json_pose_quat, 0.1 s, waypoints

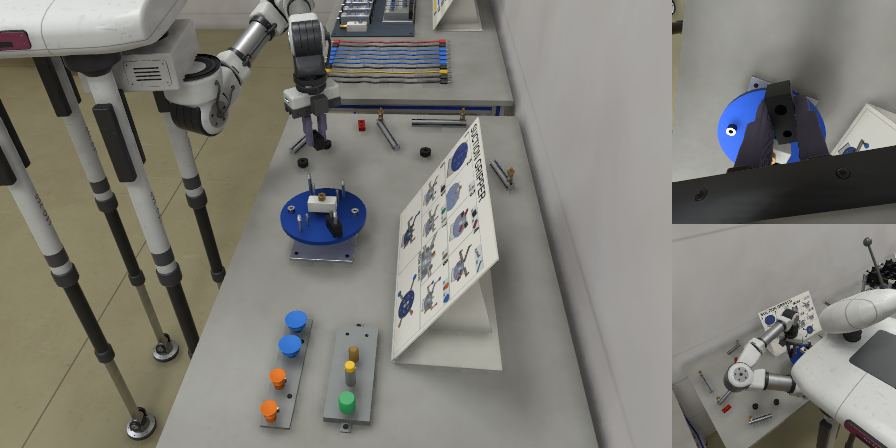R 507 -74 197, 1 0 -100, 88 48 1, 20. Base. Camera 607 -1133 820, -5 77 -63, 100 2 -5
{"arm": {"position": [0.507, -0.074, 0.197], "rotation": [0.002, 0.510, 0.860, 0.003], "gripper": 0.020}, "base": [0.000, 0.000, 0.000]}

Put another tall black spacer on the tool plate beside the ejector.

{"arm": {"position": [0.497, -0.132, 0.188], "rotation": [0.002, 0.516, 0.856, 0.000], "gripper": 0.000}}
